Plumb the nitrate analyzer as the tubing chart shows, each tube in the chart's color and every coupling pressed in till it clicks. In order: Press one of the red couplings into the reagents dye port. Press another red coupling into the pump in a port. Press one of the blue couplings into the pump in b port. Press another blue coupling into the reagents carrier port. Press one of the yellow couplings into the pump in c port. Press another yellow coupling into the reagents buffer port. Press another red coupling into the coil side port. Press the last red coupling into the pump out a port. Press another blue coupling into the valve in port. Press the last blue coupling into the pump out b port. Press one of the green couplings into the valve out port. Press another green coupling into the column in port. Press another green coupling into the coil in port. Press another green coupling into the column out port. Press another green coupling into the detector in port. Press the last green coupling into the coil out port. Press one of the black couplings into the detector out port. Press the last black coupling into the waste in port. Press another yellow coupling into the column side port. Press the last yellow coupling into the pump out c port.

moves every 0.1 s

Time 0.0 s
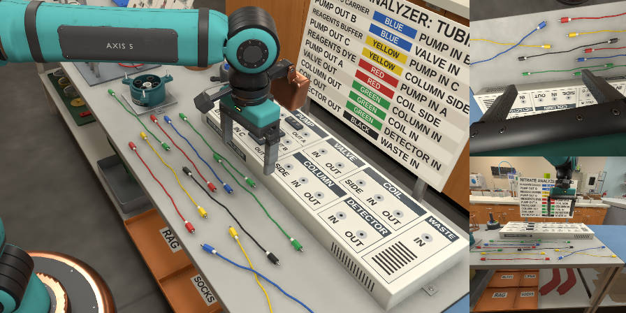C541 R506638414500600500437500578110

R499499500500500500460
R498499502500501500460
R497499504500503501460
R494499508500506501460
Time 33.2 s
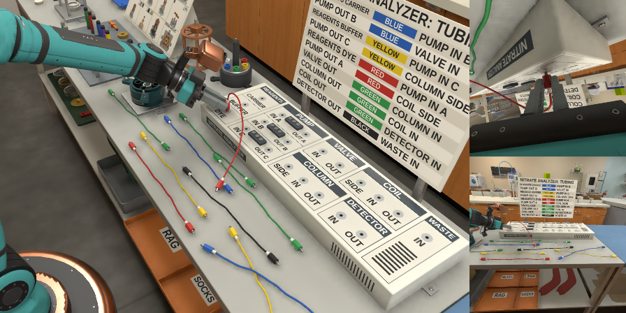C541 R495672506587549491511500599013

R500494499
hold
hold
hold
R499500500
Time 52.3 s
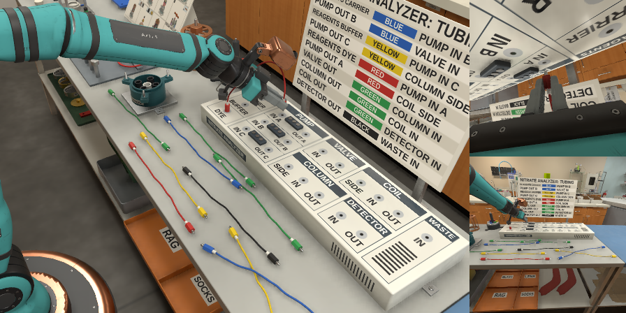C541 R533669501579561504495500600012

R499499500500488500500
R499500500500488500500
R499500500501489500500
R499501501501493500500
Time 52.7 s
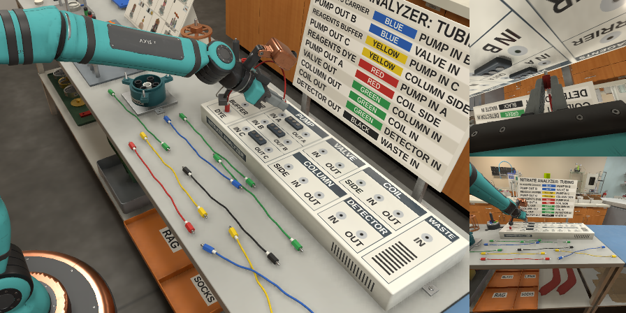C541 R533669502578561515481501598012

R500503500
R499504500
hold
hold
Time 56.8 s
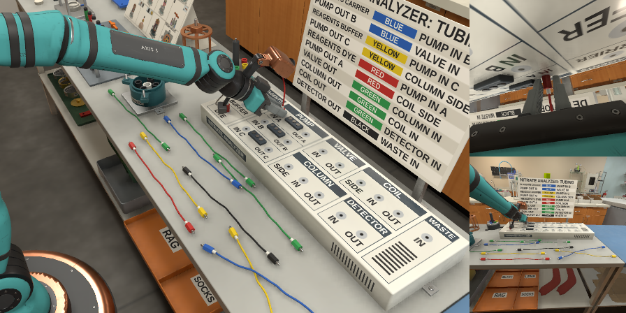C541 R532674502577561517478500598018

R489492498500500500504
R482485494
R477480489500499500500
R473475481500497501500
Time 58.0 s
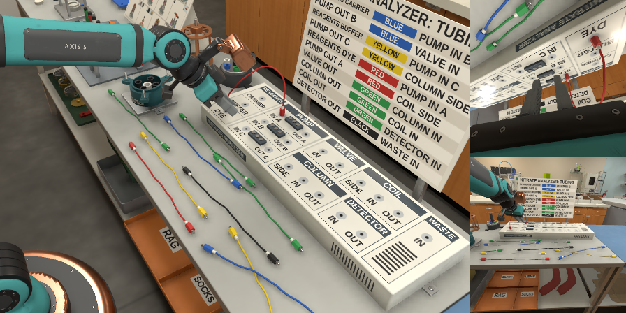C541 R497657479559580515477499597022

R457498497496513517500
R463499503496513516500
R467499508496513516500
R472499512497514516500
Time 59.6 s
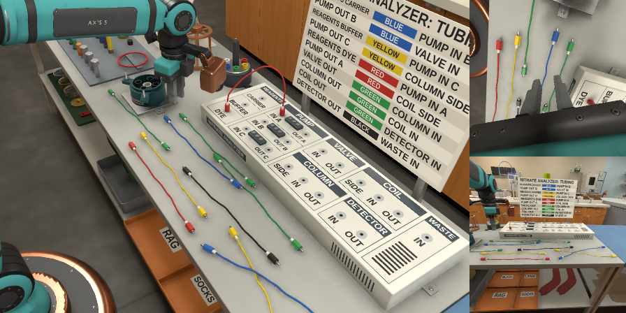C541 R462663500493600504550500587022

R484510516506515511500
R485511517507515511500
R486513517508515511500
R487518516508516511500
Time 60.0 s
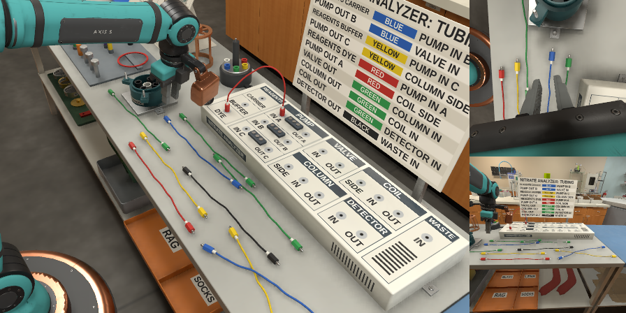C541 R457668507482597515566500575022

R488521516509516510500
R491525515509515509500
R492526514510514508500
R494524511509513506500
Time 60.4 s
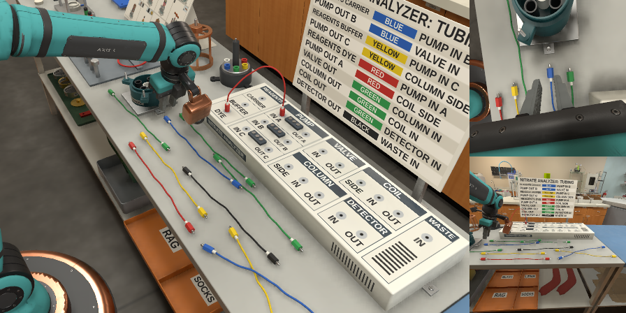C541 R454677512475592530579501562022

R496520509508511505500
R497514506506508503500
R498510504504505502500
R499505502502503501500
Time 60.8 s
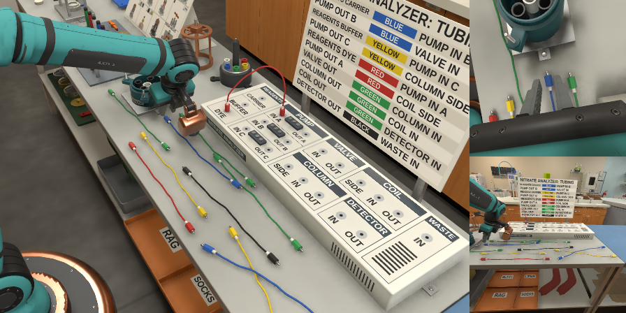C541 R453683515475589539584500554022

hold
hold
hold
R499500499
R499502499
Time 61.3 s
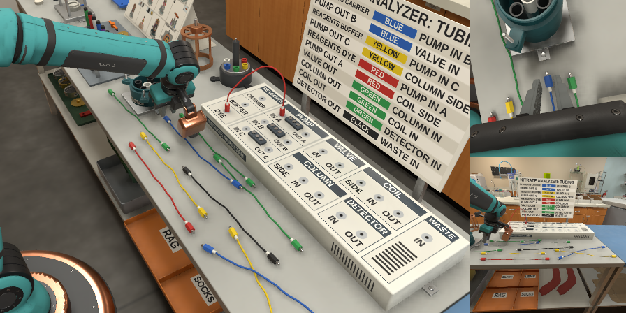C541 R453683515475588539585501553022

R498505500
R498507500
R498509500
R498511499
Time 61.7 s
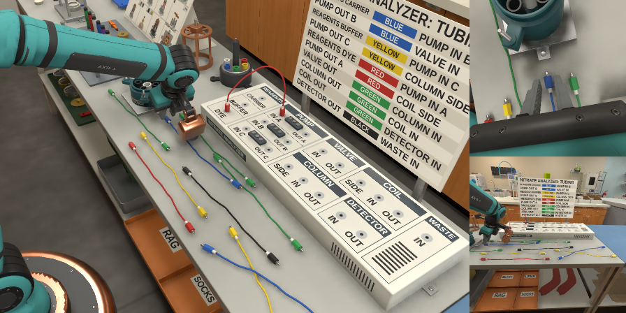C541 R453687515475588539585500553022

R498511500500501500500
R499509500
R500506500
R500504499
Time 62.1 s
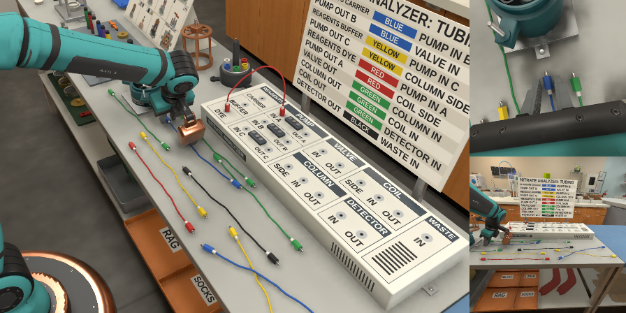C541 R452690515475588540585500553022

hold
R499501499
R499500499
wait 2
R499500499500500500478
hold
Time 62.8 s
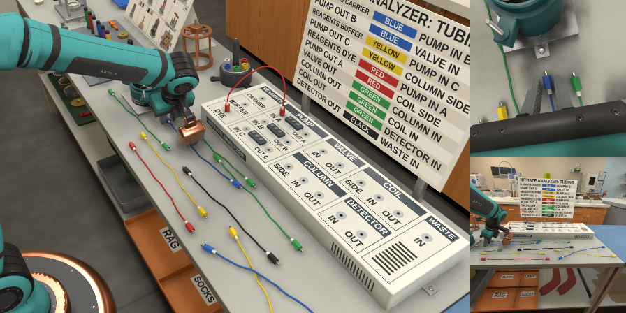C541 R452690515475588540585500552014

hold
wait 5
R499496500
R499490500
R499482500
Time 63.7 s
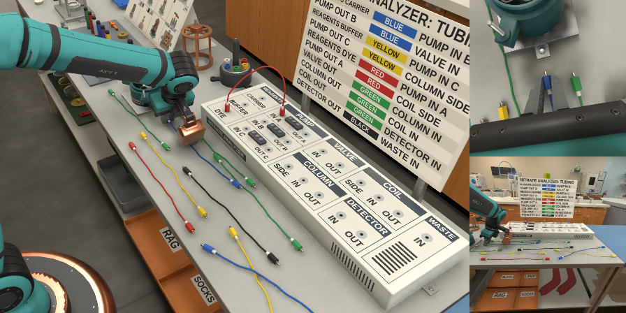C541 R452689515475588540585501552013

R501475498
R505471493497497498500
R509470488494494495500
R512476485491491493500
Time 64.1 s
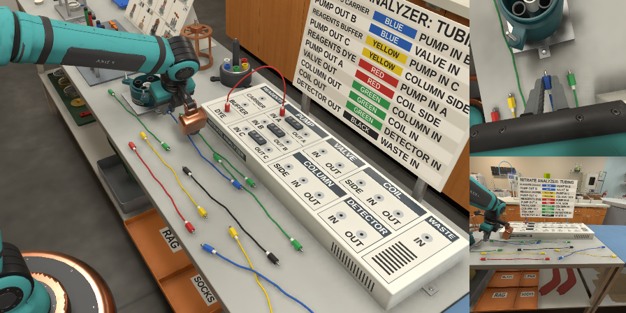C541 R454680513476590536583500555013

R513482485489489491500
R514489485488487490500
R515492486488487490500
R516493486488487489500
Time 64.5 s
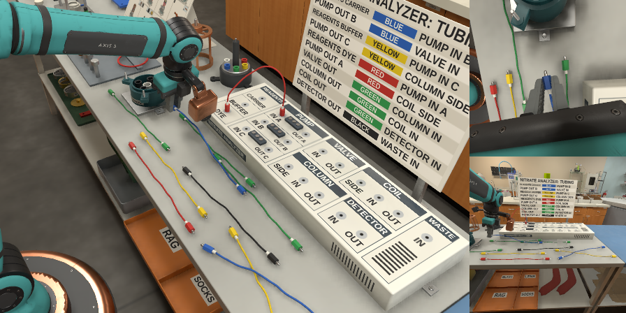C541 R459675508483597520574500567013

R516492485488488489500
R516491485488488488500
R517491485489488488500
R518491486491487488500
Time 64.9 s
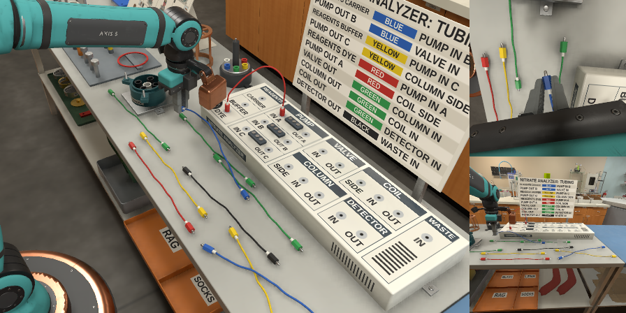C541 R465673502495600503563501578013

R519490485492487487500
R519491485492486486500
R518492485492486486500
R517493486493486486500
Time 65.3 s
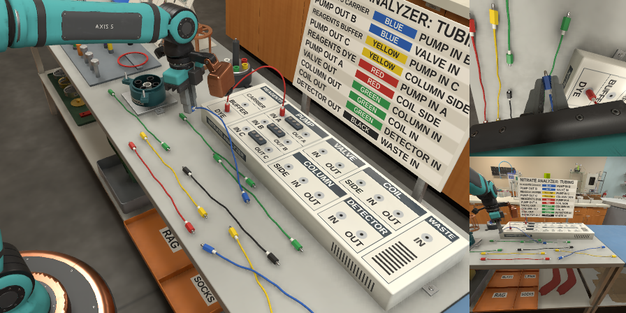C541 R472670497512599493548500588013

R517493487494487487500
R518492487494487486500
R518493488494486486500
R518493488495486486500
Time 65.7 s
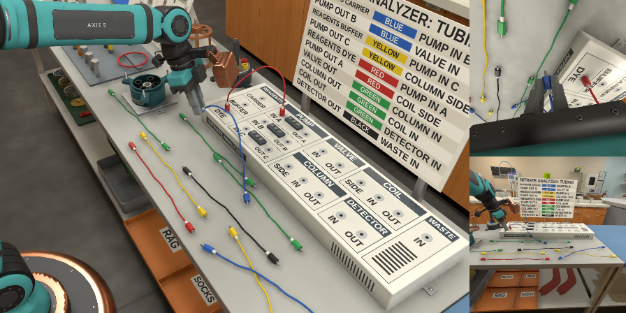C541 R479668492530595489532501595013

R518494489496486486500
R519495490497486485500
R520496491498486485500
R521495491499486485500
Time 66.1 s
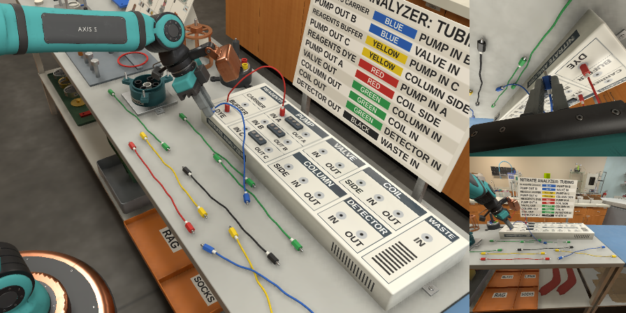C541 R486666489548588492515501599013

R522495491500486485500
R525495494500487484500
R527495497501487484500
R529495500502487484500
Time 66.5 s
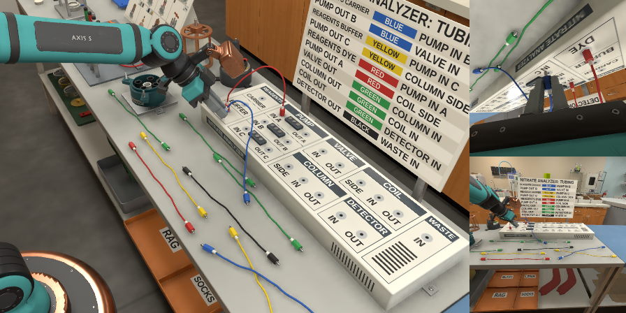C541 R495665487564577501498500600013

R531496502502486484500
R533496505502487484500
R536496508503488484500
R536497511503490485500
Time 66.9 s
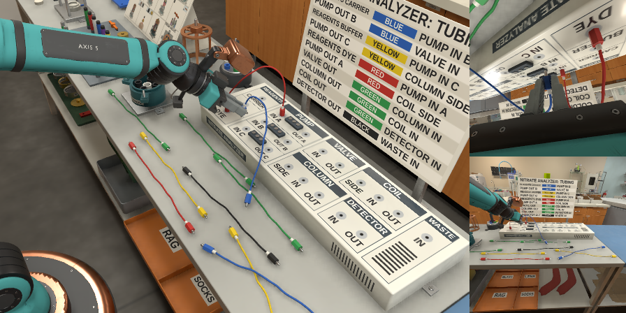C541 R507664488576563514481500598013

R534499513503491486500
R528503513503493488500
R521509511503495490500
R514514508503497493500
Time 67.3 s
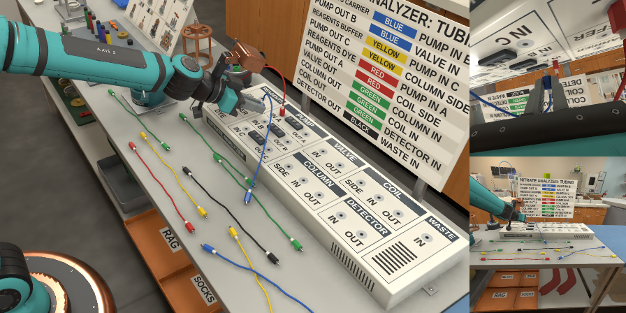C541 R518666493583550524472501596013

R506514505
R501511502
R499505500
hold
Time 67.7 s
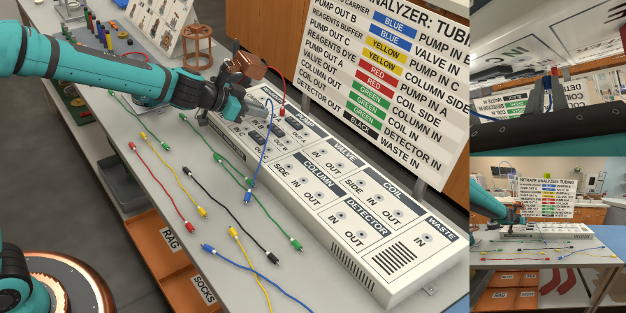C541 R520670494585547526471500596013

hold
hold
R499499498
R500500497
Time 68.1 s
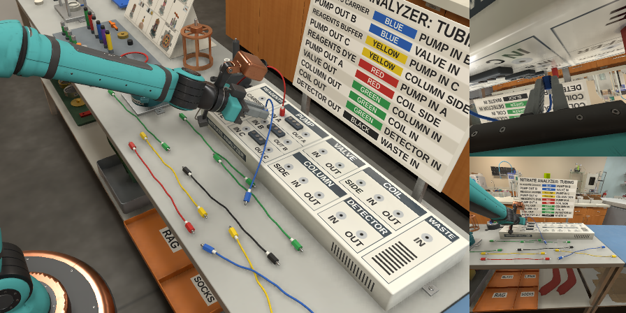C541 R520670494585547526471500596013

R499502498
R499504499
R499505500
R499504500
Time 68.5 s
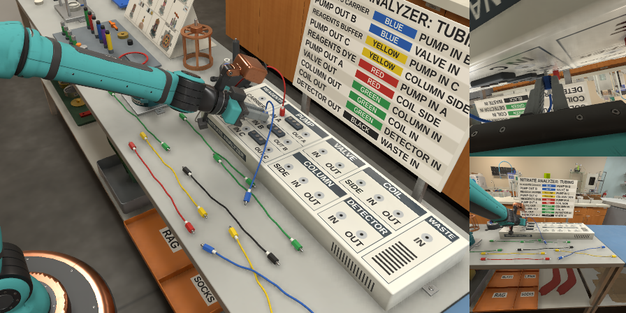C541 R520672494585547526471500596013

R499504500
R499504498
R500505498
R500505498
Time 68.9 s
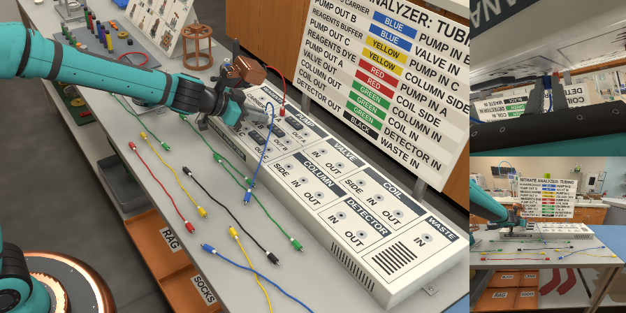C541 R520673494585546526471500596013

R500506498
R499507498
R499508498
R500509498
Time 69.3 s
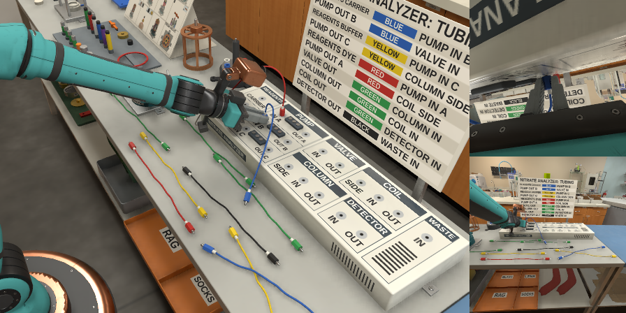C541 R520675494585546526471500596013

hold
hold
hold
R500504498
R500503498
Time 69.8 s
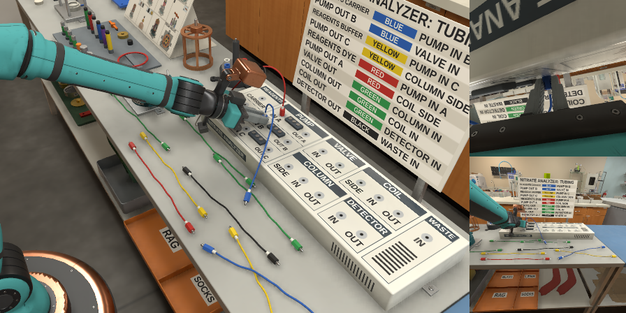C541 R520675494585546526471500596013

R499501498
R499500498
R499499497
R499498497
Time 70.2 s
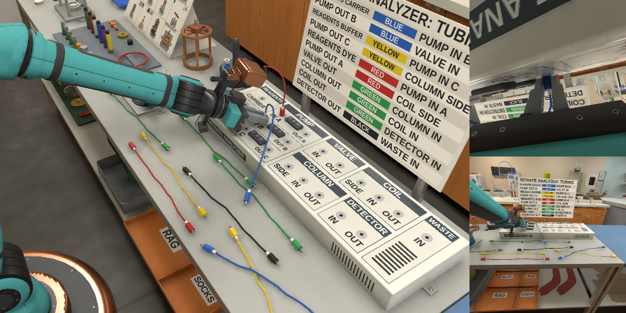C541 R520675494584547526471500596013

hold
hold
hold
R499500497
R499502497
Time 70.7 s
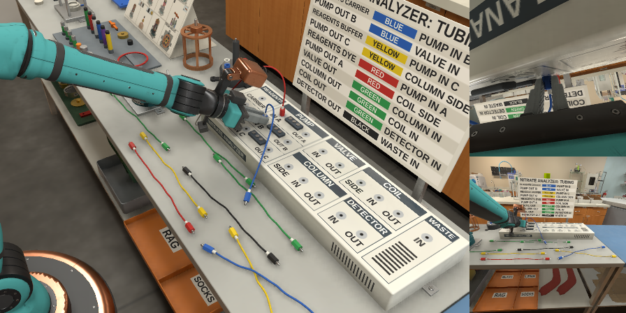C541 R520675494584547526470499596013

R499504497
R499506498
hold
hold
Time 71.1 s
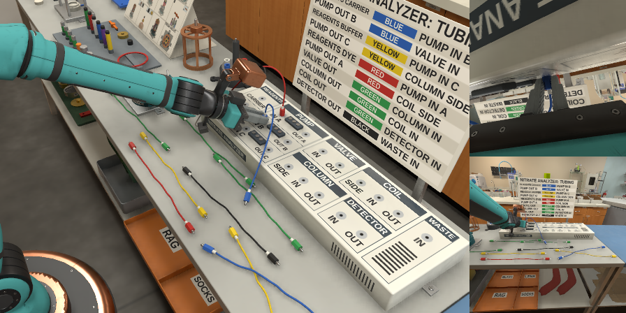C541 R520675494585545526471500596013

hold
R499505498
R499503498
R499501498
R499499498
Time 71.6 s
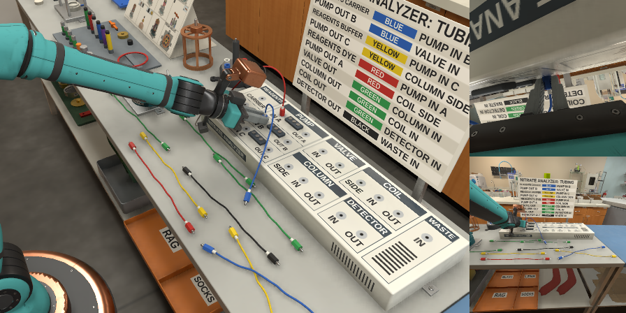C541 R520675494585546526471500596013

R499498498
hold
hold
hold
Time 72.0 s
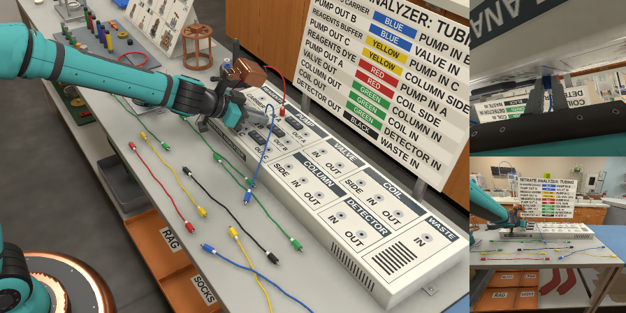C541 R520675494584547526471500596013

R499498497499500500514
R499498497499500500504
R499499498
hold
hold
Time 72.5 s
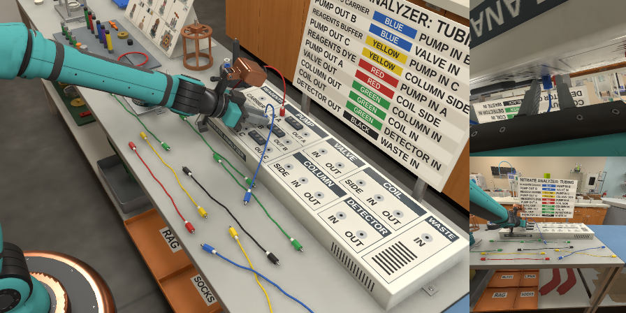C541 R520675494584547526470500595026

hold
hold
hold
hold
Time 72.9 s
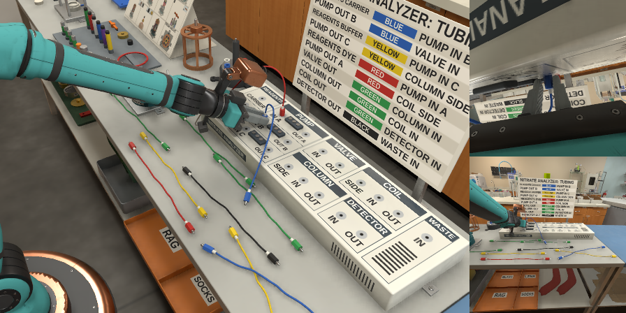C541 R520675493584547526471500596018

R495496498
R489493496500501500506
R482489493
R478487491
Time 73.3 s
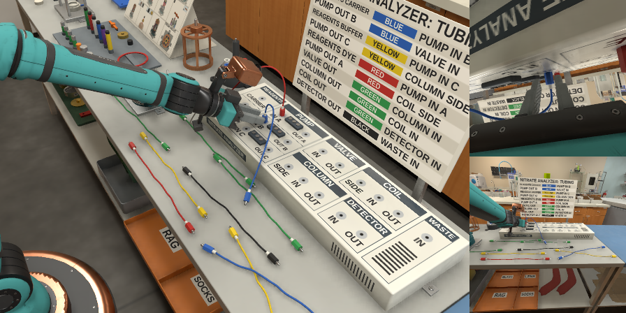C541 R516672492585547525471500596024

R477487488500499502500
R478489486499498504500
R479489484498497505500
R480490484498497505500
